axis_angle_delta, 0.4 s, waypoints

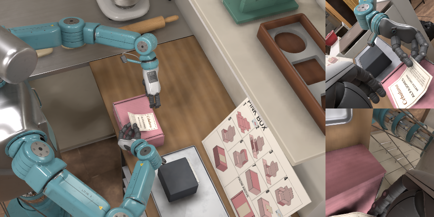R 412 -130 1017, 54 81 -22, -77 38 -51, 0, tips 16 34 124, 22 43 123, 5 50 125. L 519 -78 1064, 0 0 -100, 15 99 0, 37, tips 15 -21 124, 21 -73 125, 4 -73 125. Base. Camera 58 -854 2353, 31 46 -83, 87 -49 6

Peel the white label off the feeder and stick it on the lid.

right position: 1.2 -0.4 1.3; thumb: 0.2 0.8 -0.2; index: -0.2 -0.5 -0.3; middle: 0.0 -0.1 0.0
left position: 0.0 0.0 0.0; gripper: 3.7; thumb: 0.0 0.1 0.0; index: 0.0 0.0 0.0; middle: 0.0 0.0 0.0
base: 0.0 0.0 0.0
